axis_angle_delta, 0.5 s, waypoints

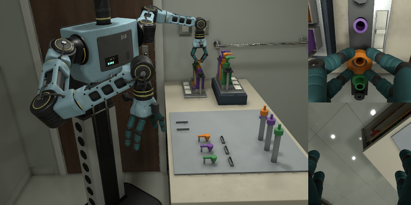R 471 -231 247, 0 0 -100, 0 100 0, 112, tips 19 -66 131, 19 66 131, -19 66 131, -19 -66 131. L 115 671 208, 1 0 -100, -78 -63 0, 14, tips 19 16 130, 19 -14 130, -19 -17 130, -19 15 130. Base. Camera 994 -789 720, -59 68 -43, 77 64 -4

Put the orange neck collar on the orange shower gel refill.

right position: 0.0 0.0 0.0
left position: -1.3 1.2 -2.0; rotation: 0.88 0.44 0.16 0.5; gripper: 0.0; thumb: 0.0 -0.6 -0.2; index: 0.2 0.3 -0.1; middle: 0.2 1.0 -0.4; ring: 0.2 -0.4 -0.1
